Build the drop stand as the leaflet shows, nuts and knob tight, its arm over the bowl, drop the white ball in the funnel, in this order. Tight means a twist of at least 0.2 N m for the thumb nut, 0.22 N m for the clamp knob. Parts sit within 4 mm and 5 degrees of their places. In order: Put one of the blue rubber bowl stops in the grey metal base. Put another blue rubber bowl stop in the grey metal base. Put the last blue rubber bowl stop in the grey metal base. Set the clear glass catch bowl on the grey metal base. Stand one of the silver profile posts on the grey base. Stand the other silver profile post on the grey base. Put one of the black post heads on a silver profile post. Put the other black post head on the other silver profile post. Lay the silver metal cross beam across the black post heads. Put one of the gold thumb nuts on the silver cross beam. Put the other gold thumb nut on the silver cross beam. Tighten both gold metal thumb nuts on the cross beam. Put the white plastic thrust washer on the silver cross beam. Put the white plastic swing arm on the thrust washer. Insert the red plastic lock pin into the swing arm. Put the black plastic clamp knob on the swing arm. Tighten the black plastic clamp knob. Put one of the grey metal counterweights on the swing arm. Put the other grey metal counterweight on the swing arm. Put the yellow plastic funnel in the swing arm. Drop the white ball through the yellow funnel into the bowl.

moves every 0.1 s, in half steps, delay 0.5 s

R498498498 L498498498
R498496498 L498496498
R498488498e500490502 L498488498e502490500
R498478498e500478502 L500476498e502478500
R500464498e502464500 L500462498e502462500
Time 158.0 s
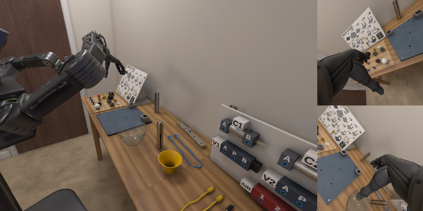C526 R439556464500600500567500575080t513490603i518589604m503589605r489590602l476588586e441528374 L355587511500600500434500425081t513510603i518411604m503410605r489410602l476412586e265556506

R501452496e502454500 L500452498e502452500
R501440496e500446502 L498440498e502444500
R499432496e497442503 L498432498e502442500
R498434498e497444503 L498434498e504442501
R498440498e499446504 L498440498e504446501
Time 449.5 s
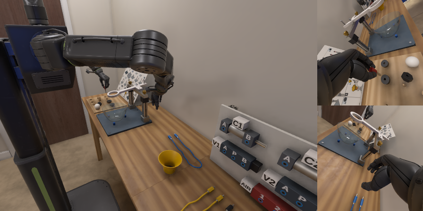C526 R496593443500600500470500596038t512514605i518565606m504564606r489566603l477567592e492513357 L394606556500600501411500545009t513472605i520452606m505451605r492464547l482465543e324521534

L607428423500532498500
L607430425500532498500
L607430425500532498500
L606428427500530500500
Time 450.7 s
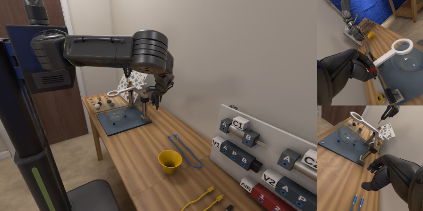C526 R496593443500600500470500596038t512514605i518565606m504564606r489566603l477567592e492513357 L447571520500600500446500584008t513472605i520452606m505451605r492464547l482465543e363533541

L525548479500512498500
L509534488
L501518496500502498500
Lt500487496m500505498
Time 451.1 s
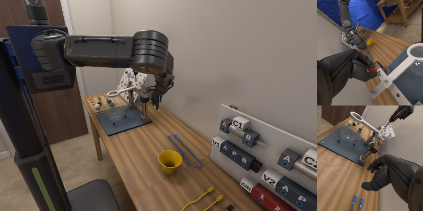C526 R497593443500600500470500596038t512514605i518565606m504564606r489566603l477567592e492513357 L463565509500600500461500592008t513472605i520452606m505451605r492464547l482465543e383524539

hold
hold
hold
hold
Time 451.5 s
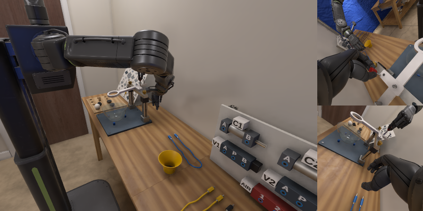C526 R497593443500600500470500596038t512514605i518565606m504564606r489566603l477567592e492513357 L470573504500600500470500595008t513472605i520452606m505451605r492464547l482465543e392526536

L496498501
L494500501
hold
hold
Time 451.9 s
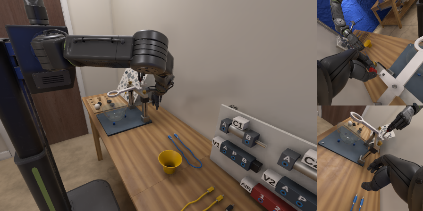C526 R496593443500600500470500596038t512514605i518565606m504564606r489566603l477567592e492513357 L470574504500600500470500595009t513472605i520452606m505450605r492464547l482465543e392527536

L498498500
L498498500
hold
L496498499500500502500
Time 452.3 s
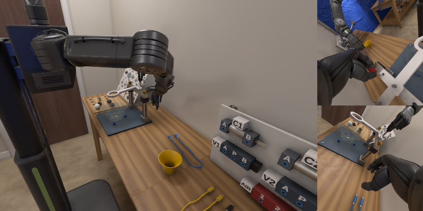C526 R496593443500600500470500596038t512514605i518565606m504564606r489566603l477567592e492513357 L470574504500600500470500595009t513472605i520452606m505450605r492464547l482465543e392527536

L495500497497500503500
L495504497497500505500e511494496
L493510496495500505500e509492498
L492512498495500505500e509492498
L492512498495500503500
L494514499
L497518497
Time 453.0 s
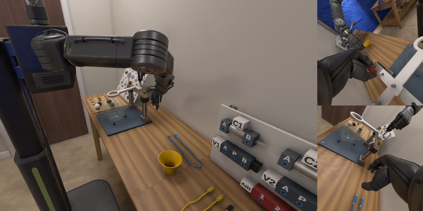C526 R496593443500600500470500596038t512514605i518565606m504564606r489566603l477567592e492513357 L469574504500600499470500595009t513472605i520452606m505450605r492464547l482465543e392527536

L497520497
L498522500
L498522502
L498520502
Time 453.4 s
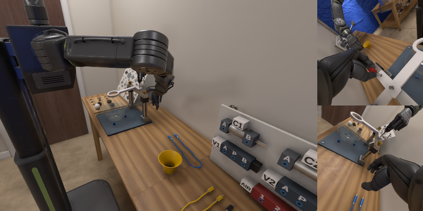C526 R497593443500600500470500596038t512514605i518565606m504564606r489566603l477567592e492513357 L469576504497600497470502595009t512472605i520452606m505450605r492464547l482465543e392526536

L496518501
L496520499
L497524497
L497522497
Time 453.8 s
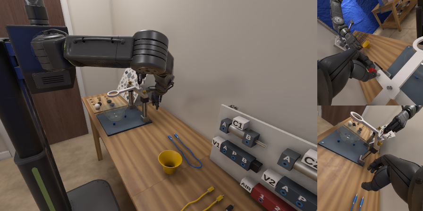C526 R496593443500600500470500596038t512514605i518565606m504564606r489566603l477567592e492513357 L468579503496600496470503595009t512472605i520452606m505450605r492464547l482465543e393528535

L498516500
L498508500t502487496
hold
hold
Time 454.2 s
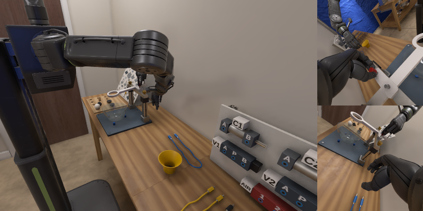C526 R497593443500600500470500596038t512514605i518565606m504564606r489566603l477567592e492513357 L468582504496600496470503595009t512472605i520452606m505450605r492464547l482465543e393529535

Lt502488496i499506497m500505498
Lt501495499i500503499m500502499
Lt500501500i500499500m500499500
hold
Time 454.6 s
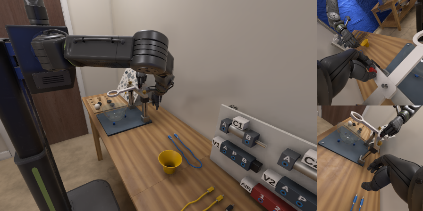C526 R497593443500600500470500596038t512514605i518565606m504564606r489566603l477567592e492513357 L468585504496600496470503595009t512472605i520452606m505450605r492464547l482465543e393531534

Lt500502500i499498500m500498500
Lt500502500i499498500m500498500
Lt500504500i500496500m500496500
Lt500506500i500491500m500493500r500500503l500500502
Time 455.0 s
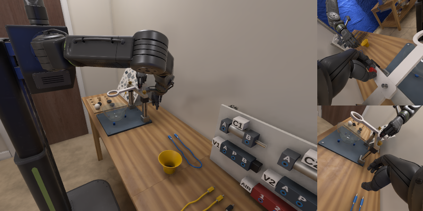C526 R496593443500600500470500596038t512514605i518565606m504564606r489566603l477567592e492513357 L469586504496600496470503595009t513472605i521451606m505450605r492464547l482465543e393531534

Li500493500m500495500r500501503l500501503
Lm500497500r500502506l500502505
Lr500501503l500501503
Ll500500503
Lr500500502
